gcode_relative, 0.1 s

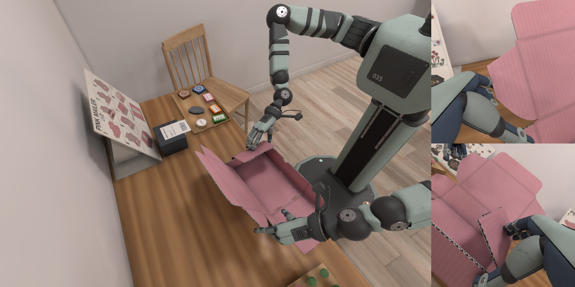R 550 -98 879, 32 32 -89, 91 15 38, 81, tips 14 -7 103, 17 88 105, 4 90 105, -10 90 103. L 699 163 912, 8 -66 -74, -100 -9 -3, 61, tips 12 11 103, 12 -90 103, 5 -37 62, -8 -34 55. Base. Camera 907 317 1528, -25 -60 -76, -89 45 -6

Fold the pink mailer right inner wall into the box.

T1 G91 G1 X0.0 Y0.0 Z0.0 A0.0 B0.0 C0.0 S79.9
T2 G91 G1 X-11.7 Y-1.1 Z8.4 A0.0 B0.0 C0.0 S60.9
